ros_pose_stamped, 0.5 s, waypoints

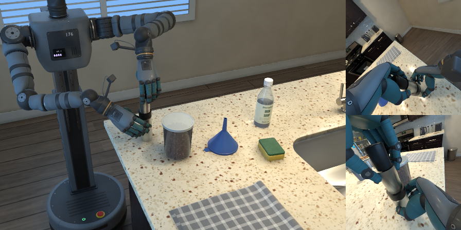R 498 207 74, -13 77 -62, 99 17 0, 38, tips 15 22 124, 21 74 126, 4 75 126, -12 68 122, -27 70 109. L 498 211 185, 0 0 -100, -98 19 0, 29, tips 16 -24 124, 22 -69 126, 3 -68 125, -12 -62 122, -27 -64 109. Camera 1611 -147 859, -78 33 -54, 38 92 1
right_pose: {position: {x: 0.4984, y: 0.2068, z: 0.0744}, orientation: {x: -0.578, y: -0.689, z: -0.282, w: 0.333}}
right_gripper: {position: 0.0377}
right_thumb: {thumb_x: 0.0150, thumb_y: 0.0218, thumb_z: 0.1241}
right_index: {index_x: 0.0214, index_y: 0.0744, index_z: 0.1255}
right_middle: {middle_x: 0.0040, middle_y: 0.0746, middle_z: 0.1257}
right_ring: {ring_x: -0.0121, ring_y: 0.0677, ring_z: 0.1219}
right_little: {little_x: -0.0273, little_y: 0.0701, little_z: 0.1091}
left_pose: {position: {x: 0.4982, y: 0.2109, z: 0.1852}, orientation: {x: 0.635, y: -0.773, z: -0.001, w: 0.000}}
left_gripper: {position: 0.0292}
left_thumb: {thumb_x: 0.0156, thumb_y: -0.0243, thumb_z: 0.1240}
left_index: {index_x: 0.0219, index_y: -0.0691, index_z: 0.1257}
left_middle: {middle_x: 0.0032, middle_y: -0.0678, middle_z: 0.1254}
left_ring: {ring_x: -0.0124, ring_y: -0.0621, ring_z: 0.1220}
left_little: {little_x: -0.0274, little_y: -0.0637, little_z: 0.1087}

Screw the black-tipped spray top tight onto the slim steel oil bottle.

right_pose: {position: {x: 0.4990, y: 0.2069, z: 0.0741}, orientation: {x: -0.578, y: -0.689, z: -0.281, w: 0.335}}
right_gripper: {position: 0.0232}
right_thumb: {thumb_x: 0.0187, thumb_y: 0.0618, thumb_z: 0.1081}
right_index: {index_x: 0.0207, index_y: 0.0500, index_z: 0.1183}
right_middle: {middle_x: 0.0044, middle_y: 0.0617, middle_z: 0.1223}
right_ring: {ring_x: -0.0114, ring_y: 0.0628, ring_z: 0.1207}
right_little: {little_x: -0.0272, little_y: 0.0699, little_z: 0.1091}
left_pose: {position: {x: 0.4974, y: 0.2116, z: 0.1833}, orientation: {x: 0.332, y: -0.943, z: 0.002, w: 0.001}}
left_gripper: {position: 0.0141}
left_thumb: {thumb_x: 0.0188, thumb_y: -0.0630, thumb_z: 0.1080}
left_index: {index_x: 0.0202, index_y: -0.0448, index_z: 0.1172}
left_middle: {middle_x: 0.0042, middle_y: -0.0544, middle_z: 0.1205}
